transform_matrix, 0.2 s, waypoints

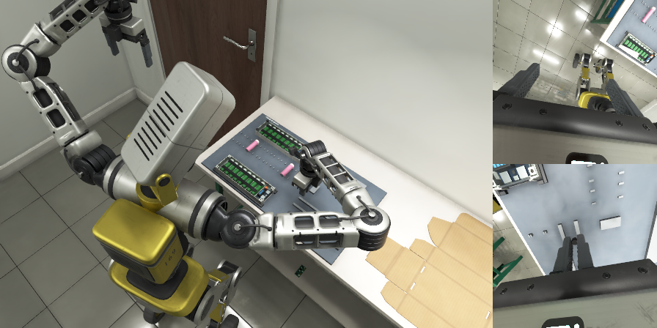R 378 -299 80, 0 -1 -100, 96 -27 0, 9. L 343 282 448, 0 0 -100, 0 -100 0, 110. Base. Camera -281 -384 1076, 54 25 -80, 44 -90 2
right matrix: 0.271 0.963 -0.003 0.378 0.963 -0.271 -0.008 -0.299 -0.008 0.000 -1.000 0.080; gripper: 0.009
left matrix: 1.000 0.001 0.000 0.343 0.001 -1.000 0.000 0.282 0.000 0.000 -1.000 0.448; gripper: 0.110
base: 0.000 0.000 0.000

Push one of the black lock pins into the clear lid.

right matrix: 0.279 0.960 0.000 0.373 0.960 -0.279 0.003 -0.244 0.002 -0.001 -1.000 0.083; gripper: 0.000
left matrix: 1.000 0.001 0.000 0.343 0.001 -1.000 -0.001 0.282 0.000 0.001 -1.000 0.448
base: -0.001 0.000 0.000
